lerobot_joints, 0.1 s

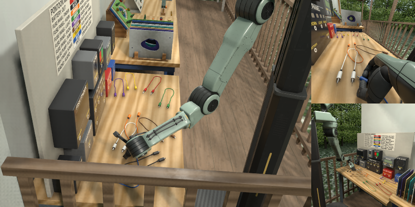R joints -52 23 56 -36 -108 168, 482 254 -2, 46 -16 -87, -32 -95 0, 3, tips 22 39 127, 25 70 129, 8 53 86, -13 48 76. Torso joints 694. Base. Camera 130 1264 964, 20 -82 -54, -96 -28 6
{"j1.pos": -52.2, "j2.pos": 23.0, "j3.pos": 56.3, "j4.pos": -36.4, "j5.pos": -107.6, "j6.pos": 168.4, "grip.pos": 3, "thumb_x.pos": 22.4, "thumb_y.pos": 39.1, "thumb_z.pos": 127.3, "index_x.pos": 24.8, "index_y.pos": 69.8, "index_z.pos": 129.5, "middle_x.pos": 7.8, "middle_y.pos": 52.6, "middle_z.pos": 86.0, "ring_x.pos": -13.5, "ring_y.pos": 48.5, "ring_z.pos": 75.8, "t1.pos": 694.5, "forward.pos": 0.0, "left.pos": 0.0, "turn_left.pos": 0.0}

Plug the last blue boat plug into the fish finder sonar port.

{"j1.pos": -52.2, "j2.pos": 22.9, "j3.pos": 56.4, "j4.pos": -36.4, "j5.pos": -107.7, "j6.pos": 168.3, "grip.pos": 0, "thumb_x.pos": 22.4, "thumb_y.pos": 42.2, "thumb_z.pos": 126.9, "index_x.pos": 24.6, "index_y.pos": 66.4, "index_z.pos": 128.7, "middle_x.pos": 7.8, "middle_y.pos": 52.6, "middle_z.pos": 82.0, "ring_x.pos": -13.5, "ring_y.pos": 48.5, "ring_z.pos": 72.8, "t1.pos": 694.5, "forward.pos": 0.0, "left.pos": 0.0, "turn_left.pos": 0.0}
